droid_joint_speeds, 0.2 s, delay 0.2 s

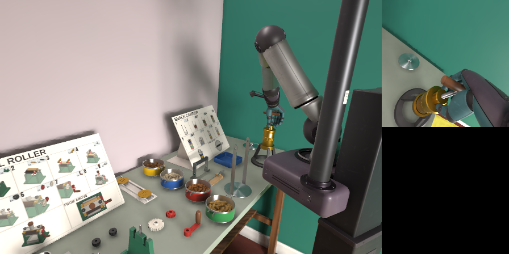R joints -32 36 -61 113 14 22 36, 485 -202 226, -1 1 -100, 44 -90 -1, 26, tips 17 26 124, 22 69 126, 4 64 125, -12 59 121, -28 61 109. Torso joints 754. Base. Camera -422 727 582, 86 -42 -30, -43 -90 2

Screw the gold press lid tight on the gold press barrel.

[0.34, 0.65, -0.19, -0.86, 0.29, 1.67, 1.49, 0.88, 0.000, 0.000, 0.000, 0.000, 0.000, 0.000, 0.000, 0.000, 0.000, 0.000, 0.000, 0.000, 0.000, 0.000, 0.000, 0.001, 0.000, 0.000, 0.00]
